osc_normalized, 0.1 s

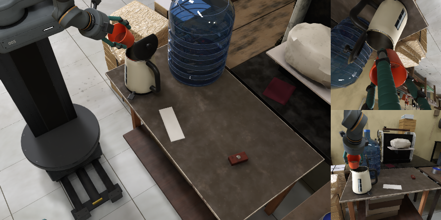R 227 354 287, -17 67 -72, -9 -74 -67, 79. Base. Camera 1161 -66 1138, -50 33 -80, 56 83 0

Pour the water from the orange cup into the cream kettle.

[-0.037, 0.131, -0.002, 0.055, 0.023, -0.003, -0.06, 0.000, 0.000, 0.000]
